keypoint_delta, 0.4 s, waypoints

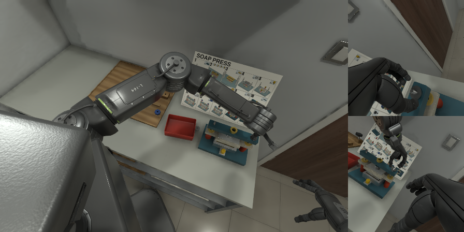R 376 503 51, -21 96 19, 31 -12 94, 81, tips 13 -10 103, 18 89 104, 3 90 105, -11 90 102, -24 88 86. L 359 572 295, 1 100 1, -84 1 -54, 36, tips 12 -15 104, 20 -64 106, 5 -64 105, -8 -34 55, -18 -33 50. Base. Camera 753, 3 83 55, 100 -4 0

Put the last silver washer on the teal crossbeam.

R500500500t500500500 L501488500493500498501501503t500500500i501500500m500500500r500500500l500500499 B500500500
